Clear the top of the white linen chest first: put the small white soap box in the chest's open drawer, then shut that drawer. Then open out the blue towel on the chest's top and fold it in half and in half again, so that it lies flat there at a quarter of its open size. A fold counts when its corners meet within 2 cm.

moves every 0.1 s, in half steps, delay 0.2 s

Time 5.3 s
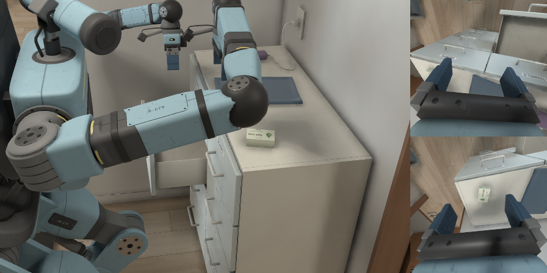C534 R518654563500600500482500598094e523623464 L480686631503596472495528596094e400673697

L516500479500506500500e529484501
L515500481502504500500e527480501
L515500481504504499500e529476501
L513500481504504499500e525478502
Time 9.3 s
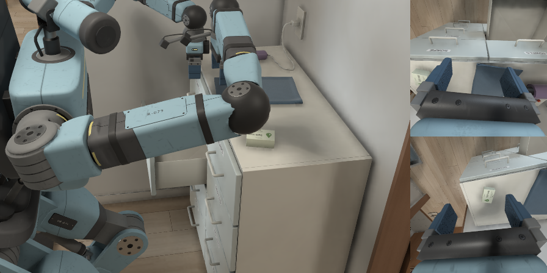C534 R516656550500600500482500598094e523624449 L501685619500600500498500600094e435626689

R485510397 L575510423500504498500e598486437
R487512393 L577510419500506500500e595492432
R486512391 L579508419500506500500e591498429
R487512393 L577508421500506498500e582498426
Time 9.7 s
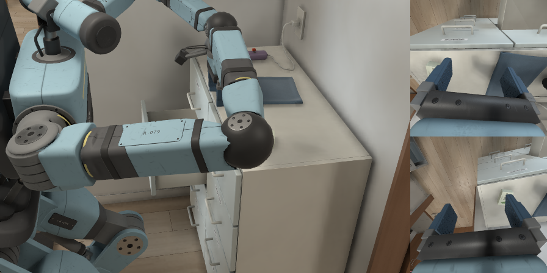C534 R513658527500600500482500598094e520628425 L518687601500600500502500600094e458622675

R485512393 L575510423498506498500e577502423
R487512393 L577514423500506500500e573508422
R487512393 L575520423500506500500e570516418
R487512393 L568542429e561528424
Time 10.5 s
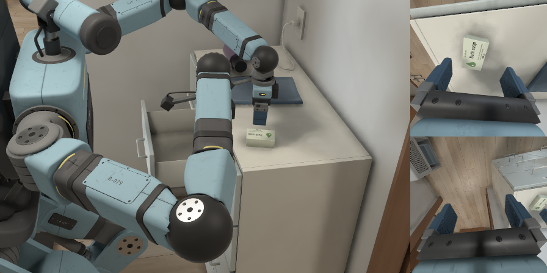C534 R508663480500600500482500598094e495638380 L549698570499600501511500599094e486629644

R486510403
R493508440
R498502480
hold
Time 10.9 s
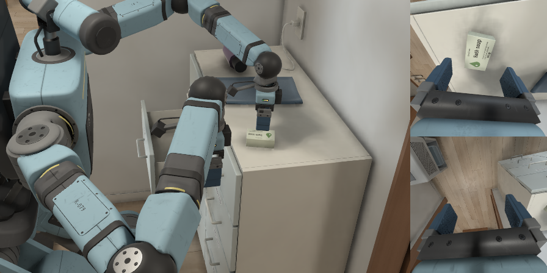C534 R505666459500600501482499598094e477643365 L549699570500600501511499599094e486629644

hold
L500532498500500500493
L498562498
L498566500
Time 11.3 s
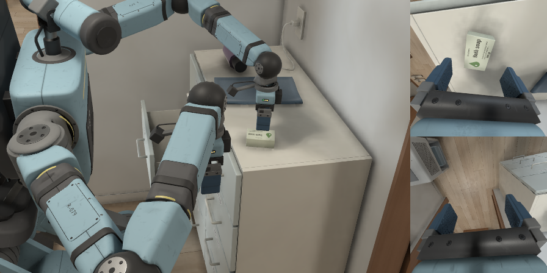C534 R505666458500600500482500598094e476643365 L549699570500600500511500599094e487630644

L500552500500502500497e507524495
L500544498e505518495
L500538498e505516495
L500524500
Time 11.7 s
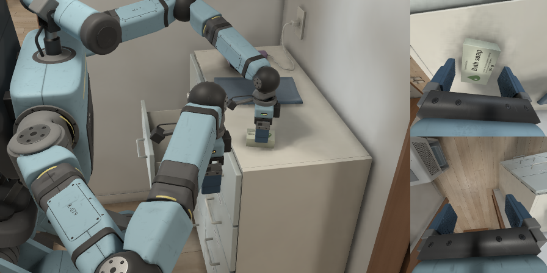C534 R505666458500600500482500598094e477643365 L549713570500600500511500599084e489637643

hold
hold
L500498498500500500493
hold
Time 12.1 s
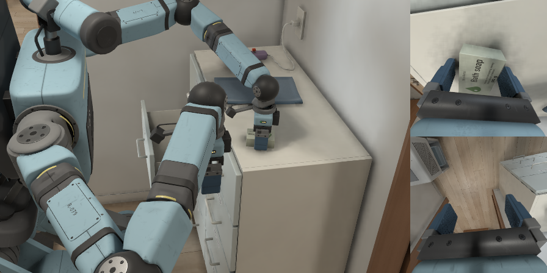C534 R505666458500600500482500598094e477643365 L549717570500600501511500599084e489638642

L500500500
L500500502500500500493
hold
L500500500500500500493
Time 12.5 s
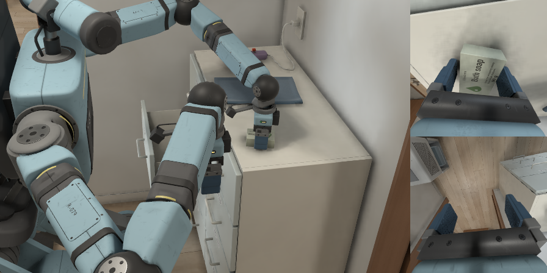C534 R505666458500600500482500598094e477643365 L549717569500600500511500599069e489638642

hold
L500500500500500500493
hold
L500500500500500500493
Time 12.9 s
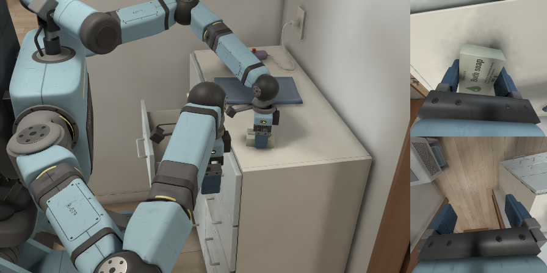C534 R505666458500600500482500598094e477643365 L549717569500600500511500599057e489638642

hold
hold
L500500500500500500504
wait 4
L490456512
L480414526
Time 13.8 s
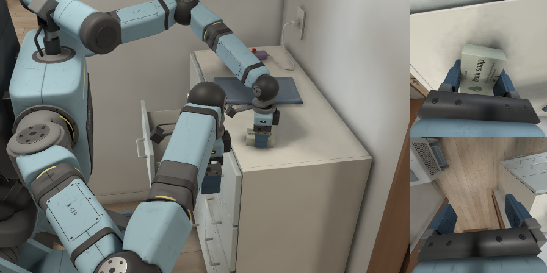C534 R505666458500600500482500598094e477643365 L549717569500600500512500599058e489638642

L467408543500506498500e459448552
L455430557500514500500e450458562
L448458570500524502500e444478571
L442478582500532502500e437490577
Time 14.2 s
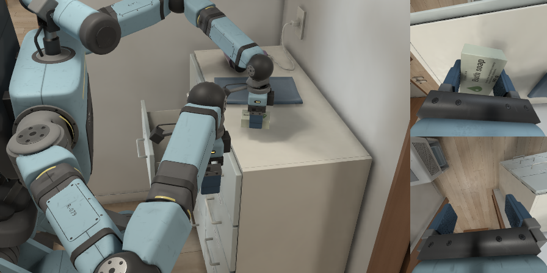C534 R505666458500600500482500598094e476643365 L542700578501600500517500599058e481629653

L437490587500536500500e427494580
L435492589500536500500e423498577
L435494587500536502500e420506574
L435496589500536502500e413510571
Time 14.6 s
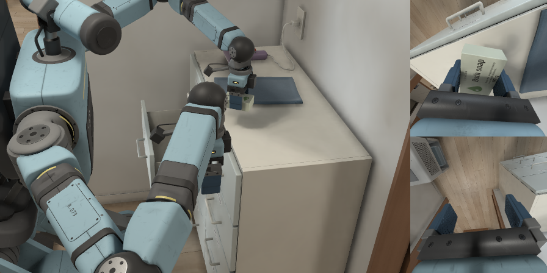C534 R505666458500600500482500598094e477643365 L529696597501600500541500591058e465627670

L433496589500536502500e407512568
L433494589500536502500e404514562
L435492589500536500500e399516557
L435494589500534500500e394522552
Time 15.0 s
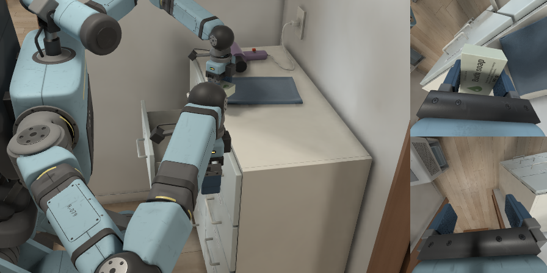C534 R505666458500600500482500598094e477643365 L514695616500600500564500577058e445630685

L433496587500534502500e394528544
L433496589502536502500e389530538
L435496589502536500500e390534530
L435498587500536500500e385536525
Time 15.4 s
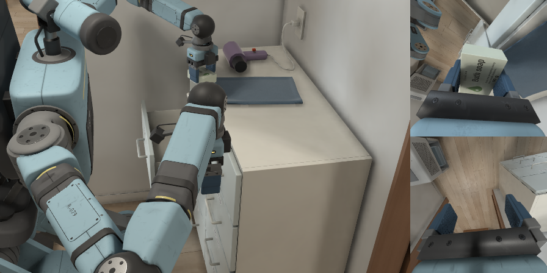C534 R505666458500600500482500598094e477643365 L500694635500600500582500557058e420635695

L438504584500538500500
L441516580500536502500
L448530572502534502500
L453544565502530500500
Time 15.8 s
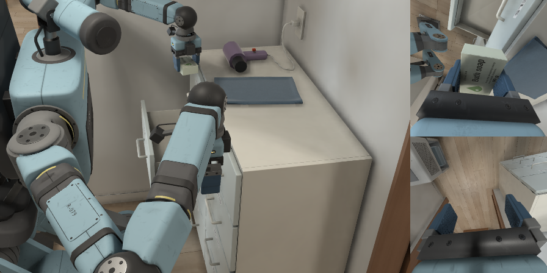C534 R505666458500600500482500598094e476643365 L486695653500600499595500532058e397644699

L458564558500518500500
L463584552
L473596540
L481602530
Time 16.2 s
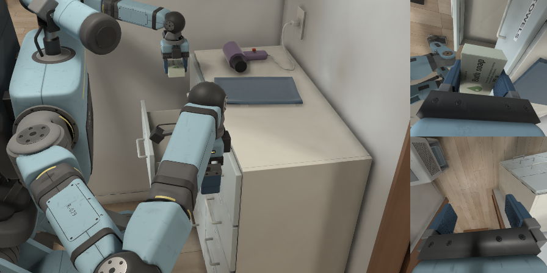C534 R505666458500600500482500598094e477643365 L477709666500600500598500518058e382651698

L488604523
L489604520
L489604518
L489598516
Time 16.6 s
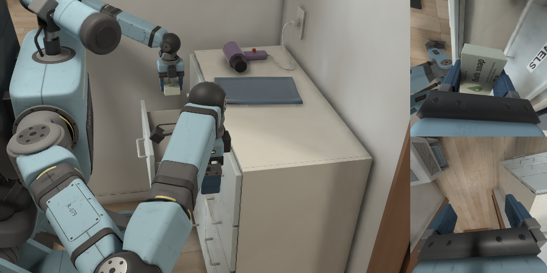C534 R505666458500600500482500598094e477643365 L473732672500600500598500518058e383652699

L492560510
hold
hold
hold
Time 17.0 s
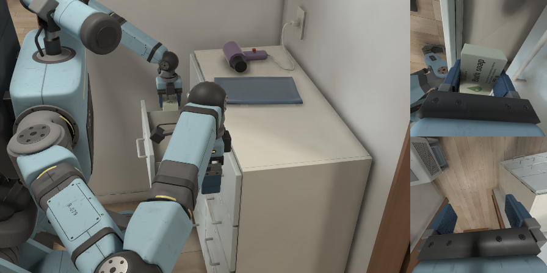C534 R505666458500600500482500598094e477643365 L472746674500600500598500518058e386653699

L502546500
L502592502
Re500498500 L500610502e561522501
L500608500
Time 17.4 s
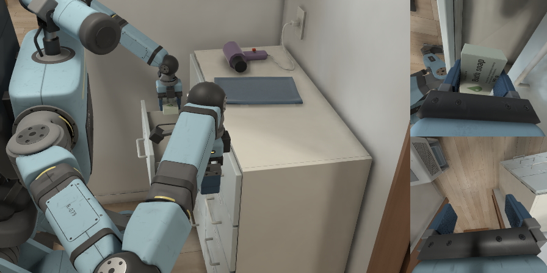C534 R505666458500600500482500598094e477643365 L472756674500600500598500518058e393654699

L498606500
L500604500e557546492
L500606500e559552487
L498606500e562550485
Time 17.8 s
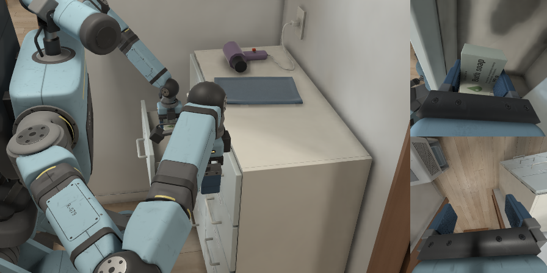C534 R505666458500600500482500598094e476643365 L472780674500600500598500518058e406662698

L500604500
L500602500
L500582500
L500560500
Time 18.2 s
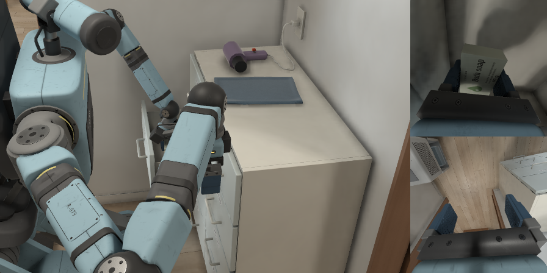C534 R505666458500600500482500598094e476643365 L472804674500600500598500518058e420674694

L500544500
L500536500
L500522500
L500506500
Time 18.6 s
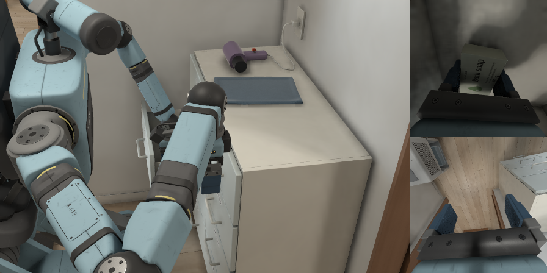C534 R505666458500600500482500598094e476643365 L472815674500600500598500518058e425682691

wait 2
L498502500500500500490
L498500500
L498500500500500500522
hold
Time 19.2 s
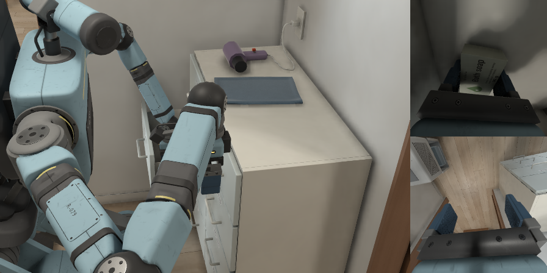C534 R505666458500600500482500598094e476643365 L472816674500600500598500518058e425682690

hold
hold
hold
hold
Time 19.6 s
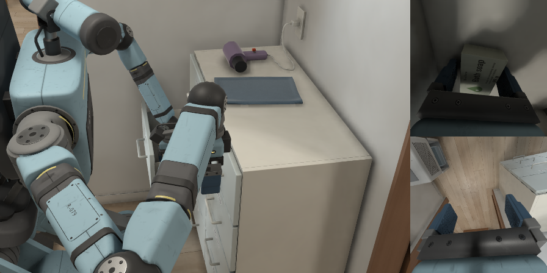C534 R505666458500600500482500598094e476643365 L472816674500600500598500518080e425682690

L500474500e495480507
L498430500e471452521
L498398500e450436529
L498392498e442434529
L498392498
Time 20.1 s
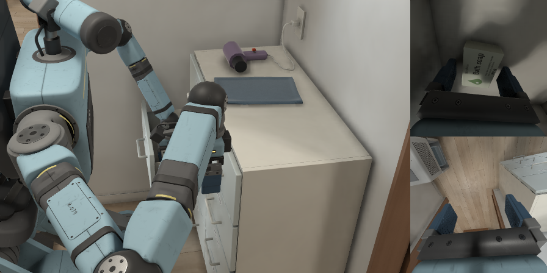C534 R505666458500600500482500598094e476642365 L471806675500600500598500518080e419673694

L498392500
L496392499
L489394496
L479408494500496498491
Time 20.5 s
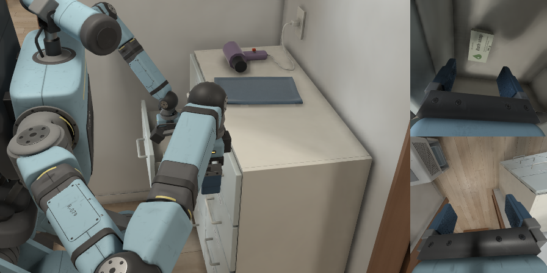C534 R505666458500600500482500598094e477643365 L471781674500600500598500518080e404661699

L466434492499486494500
L455460488498476488479
R500500500 L448478485497470484500
L442490484497468484488
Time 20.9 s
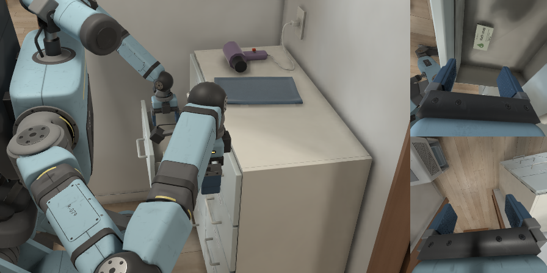C534 R505666458500600500482500598094e476643365 L465764673504600500597496526068e386655699

L436496485497468484500
L436500483497468484488
L436502483499468484500
L443506486499468482488
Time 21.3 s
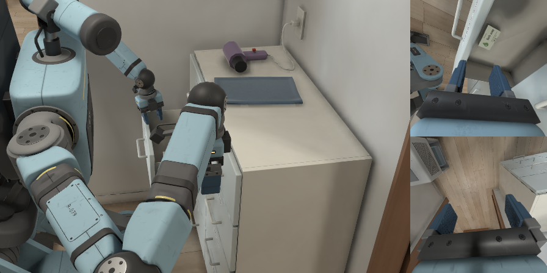C534 R505666458500600500482500598094e476643365 L454762670515599500588487545046e374652697

L451514489497468482500
L461522489495468485494
L472526493492468487500e498500498
L483530495490468488495e515500505
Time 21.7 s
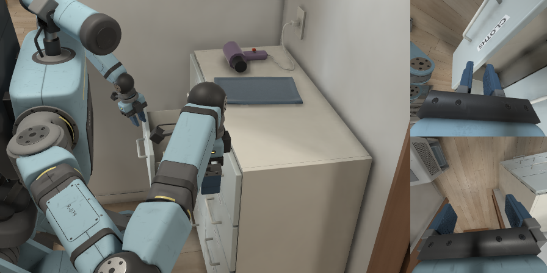C534 R505666458500600500482500598094e476643365 L440764666529596505569476568016e362649694

L489536498490468488500e526508509
L496542499488468488497e537514512
L502546500488468488500e549518513
L506548501488468488500
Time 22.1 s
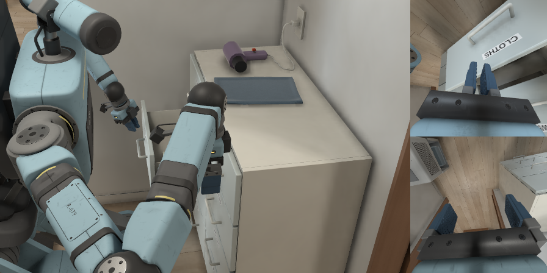C534 R505666458500600500482500598094e476643365 L436771665537593506548476584007e367650695

L509548503488466488500
L513544504490468490493
L519538503490474492500
L532526506493482493500
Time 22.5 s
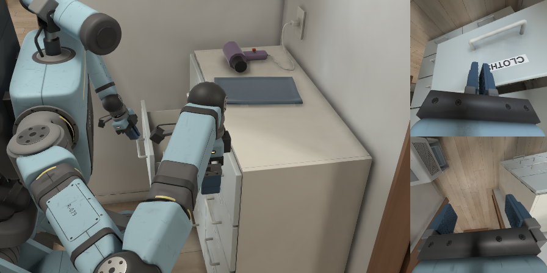C534 R505666458500600500482500598094e476643365 L438782666543590507524481595000e380656698

L547514510497490496500e526520499
L563504511501496496500e520518500
L582500516503500491500e528522499
L599498517502502487500e536522499
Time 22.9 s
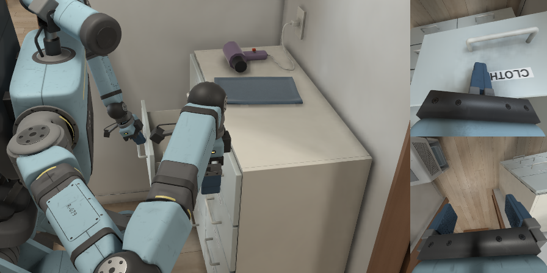C534 R505666458500600500482500598094e476643365 L446787667546588509512484598000e388661699

L601498518501500486500e542524498
L601496518503500483500e546522498
L601494518503500483500
L599494519503500483500
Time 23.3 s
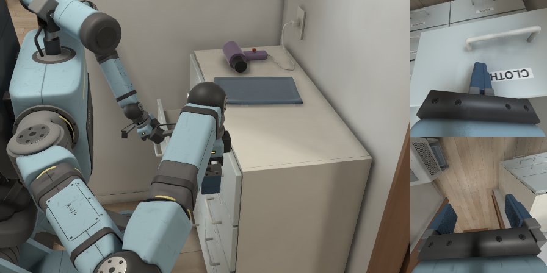C534 R505666458500600500482500598094e476643365 L464787670553584510511482598000e394664699

L599496519503500483500
L584496515504500487500
L559496510503500491500
L540498507e528506495
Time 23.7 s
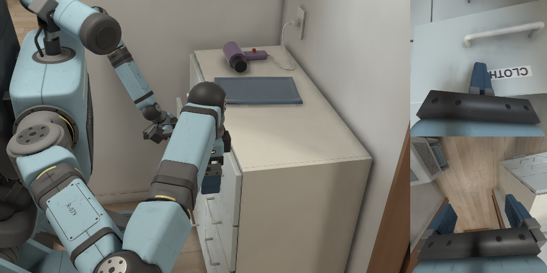C534 R505666458500600500482500598094e476643365 L488786675564576512508478597000e406671697

L534500506
L525500504
L508500501
L500500500
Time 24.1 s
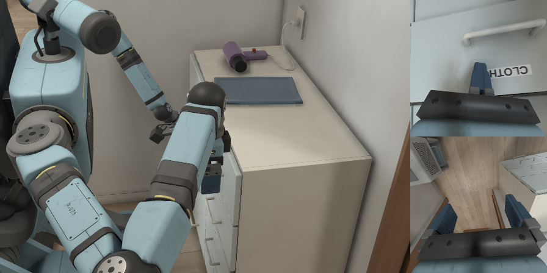C534 R505666458500600500482500598094e476642365 L497786677566574512508477597000e412672696

hold
hold
hold
L502500500
L506500501
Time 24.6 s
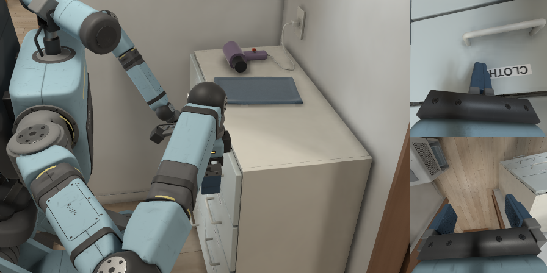C534 R505666458500600500482500598094e476642365 L498786677566574512508477597000e412672696

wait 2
L469476496
L433452488500500500510
L420434486498498502506
L434426486498498502515
L461414487496496509500
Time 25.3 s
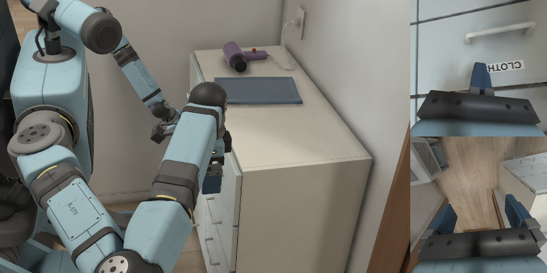C534 R505666458500600500482500598094e476642365 L488779675565575512508477597010e400665698

L483404487492492514520
L497400486491490516500
L501400486491492516513
L504400487491492516500
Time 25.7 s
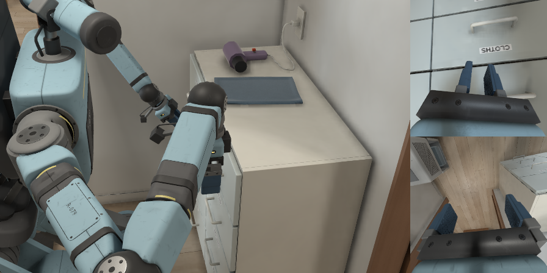C534 R505666458500600500482500598094e476642365 L481759672559580512505481598029e385655699

L504400487491492518512
L504398487491492518500
L506398487491492516514e477498494
L506400487491492516500e487502496
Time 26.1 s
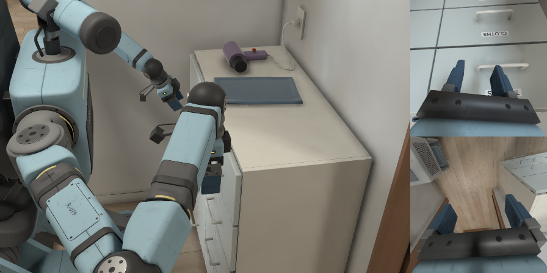C534 R505666458500600500482500598094e476642365 L481737669547587510500489599054e375651697

L508400486491492516515e500500500
L518402487491490518500e523498504
L532408486491490520506
L552420484493492519500
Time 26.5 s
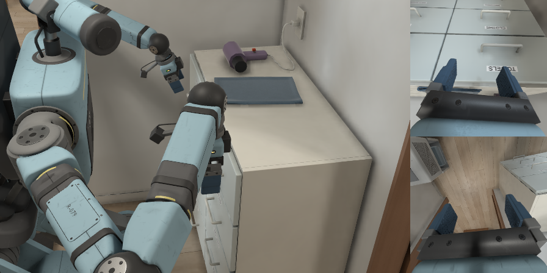C534 R505666458500600500482500598094e476643365 L483715666536593506495496600083e375651697

L570434483495494517500
Re500500502 L587452484497498515500e613486506
L595470485498502513500
L599484486500502510500
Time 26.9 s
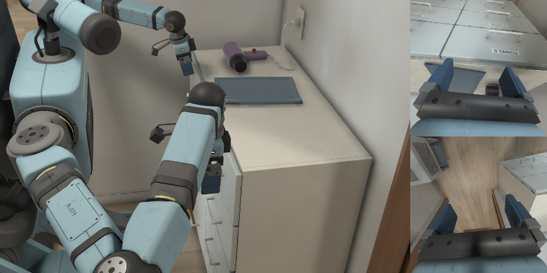C534 R505666458500600500482500598094e476643365 L495698662522597502491500600089e395650699

L601496486499502508500
L601498488499502508500
L601498488499502508500e607486472
L601498488501502508500
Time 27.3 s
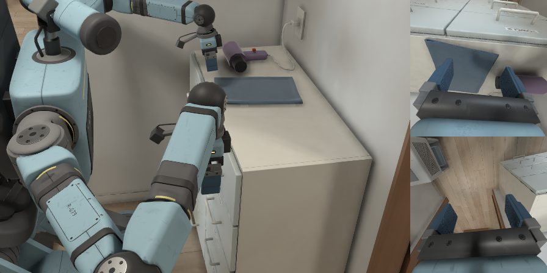C534 R505666458500600500482500598094e476643365 L514695659515599501492500600089e415648698

L601496486501502508500
L601500486499502508500
L601500488499502508500
L601498488499502508500e599494439
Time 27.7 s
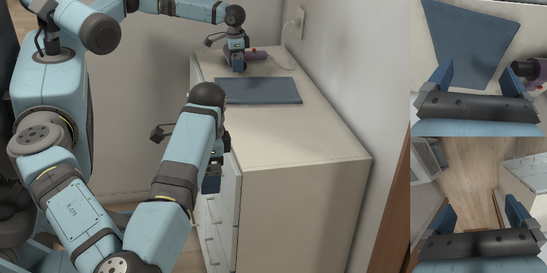C534 R505666458500600500482500598094e476643365 L539694656507600501494500600089e444646688

L594498489501500508500e594490434
L558500494501500504500e557498457
L520502498
hold
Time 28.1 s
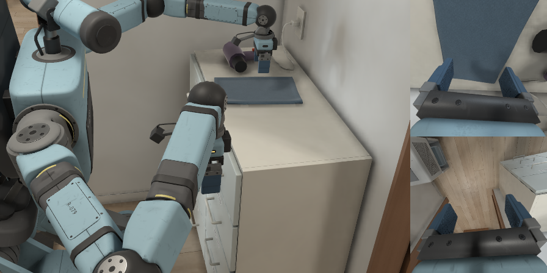C534 R505666458500600500482500598094e477643365 L560694653499600500495500600089e463646675

L496502503
hold
hold
L502542502
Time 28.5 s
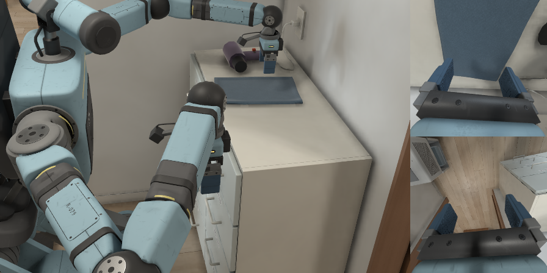C534 R505666458500600500482500598094e476643365 L561694653500600500495500600089e463646675

L502580502
L502590502
L502574502e504526497
Re498496498 L500556500
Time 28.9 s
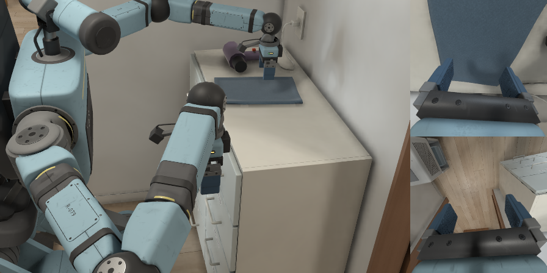C534 R505666458500600500482500598094e476643365 L561705653500600500495500600089e464652675

L500536500
L500518500
hold
hold
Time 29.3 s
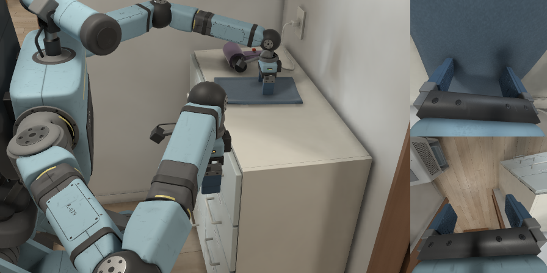C534 R505666458500600500482500598094e476642365 L561716654500600500495500600089e464654674

hold
L510504476500492500500
L520504452500484500500
L523504439500484502500
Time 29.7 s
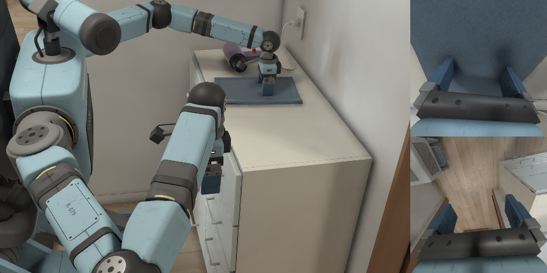C534 R505666458500600500482500598094e476642365 L561716653500600500494500600089e464654674

L520498443500484502500
L506464466500490500500
L487428494500496498490
L454428516500498500489
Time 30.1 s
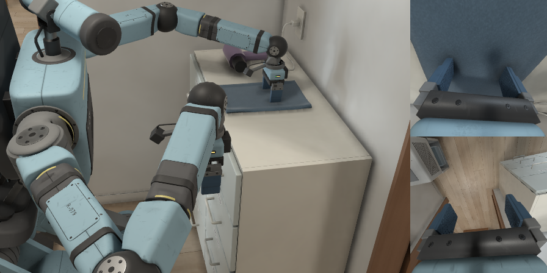C534 R505666458500600500482500598094e476642365 L566713641500600500482500598089e470654669

L425452526500500500479e433476557
L412472532e424480561
L409476535498500500490e421488557
L408476533498500502500e418488552
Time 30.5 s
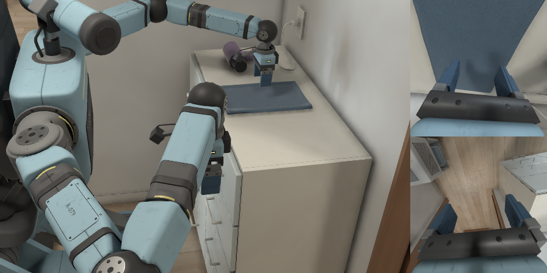C534 R505666458500600500482500598094e476642365 L552702646501600501482499598068e457648680

L408476533500500502490
L408476533
L414478532
L447486520
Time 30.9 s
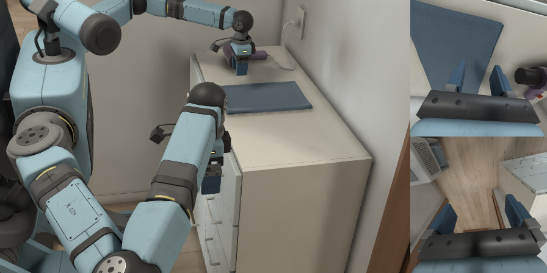C534 R505666458500600500482500598094e476642365 L531696653501600501482499598048e438646691

hold
hold
hold
L511538506
